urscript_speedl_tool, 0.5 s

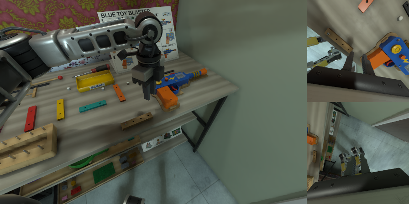R 322 98 138, 0 100 0, 89 0 -46, 15. L -13 296 338, 0 100 0, 53 0 85, 25. Base. Head 12 45. Camera 385, 0 71 71, 100 0 0

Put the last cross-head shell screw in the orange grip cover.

speedl(in_tool([0.000, 0.000, 0.000, 0.00, 0.00, 0.00]), a=5) # right
rq_move(219) # right
speedl(in_tool([0.023, -0.083, 0.013, 0.00, 0.01, -0.73]), a=5) # left
rq_move(210) # left
set_base([0.000, 0.000, 0.000])
set_head([0.00, 0.00])
